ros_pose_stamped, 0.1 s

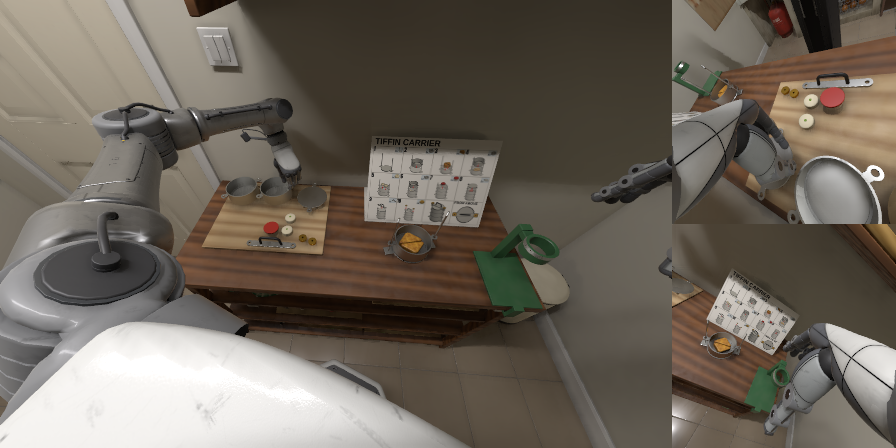R 463 -250 423, 0 0 -100, 97 25 0, 104, tips 9 -10 133, 25 112 135, 7 113 135, -11 113 131. L 613 461 118, 9 19 -98, 40 89 21, 10, tips 15 -31 134, 17 -68 135, 7 -47 79, -11 -43 71. Base. Head 25 51. Camera 124 33 660, 57 27 -78, 43 -90 0
right_pose: {position: {x: 0.4633, y: -0.2503, z: 0.4229}, orientation: {x: -0.611, y: -0.792, z: 0.001, w: 0.001}}
right_gripper: {position: 0.1037}
right_thumb: {thumb_x: 0.0088, thumb_y: -0.0099, thumb_z: 0.1331}
right_index: {index_x: 0.0249, index_y: 0.1123, index_z: 0.1349}
right_middle: {middle_x: 0.0065, middle_y: 0.1127, middle_z: 0.1353}
right_ring: {ring_x: -0.0114, ring_y: 0.1131, ring_z: 0.1313}
left_pose: {position: {x: 0.6132, y: 0.4609, z: 0.1179}, orientation: {x: 0.211, y: 0.972, z: 0.104, w: 0.026}}
left_gripper: {position: 0.0096}
left_thumb: {thumb_x: 0.0155, thumb_y: -0.0315, thumb_z: 0.1336}
left_index: {index_x: 0.0169, index_y: -0.0676, index_z: 0.1348}
left_middle: {middle_x: 0.0067, middle_y: -0.0469, middle_z: 0.0795}
left_ring: {ring_x: -0.0107, ring_y: -0.0434, ring_z: 0.0710}
base: {forward: 0.0000, left: 0.0000, turn_left: 0.000}
head: {pan: 0.440, tilt: 0.890}

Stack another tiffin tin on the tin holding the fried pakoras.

right_pose: {position: {x: 0.4633, y: -0.2503, z: 0.4228}, orientation: {x: -0.611, y: -0.792, z: 0.001, w: 0.001}}
right_index: {index_x: 0.0249, index_y: 0.1122, index_z: 0.1349}
right_ring: {ring_x: -0.0114, ring_y: 0.1130, ring_z: 0.1314}
left_pose: {position: {x: 0.6115, y: 0.4923, z: 0.1164}, orientation: {x: 0.205, y: 0.972, z: 0.112, w: 0.026}}
left_gripper: {position: 0.0143}
left_thumb: {thumb_x: 0.0150, thumb_y: -0.0289, thumb_z: 0.1346}
left_index: {index_x: 0.0162, index_y: -0.0720, index_z: 0.1356}
left_middle: {middle_x: 0.0064, middle_y: -0.0470, middle_z: 0.0807}
left_ring: {ring_x: -0.0107, ring_y: -0.0435, ring_z: 0.0722}
base: {forward: 0.0003, left: -0.0001, turn_left: 0.000}
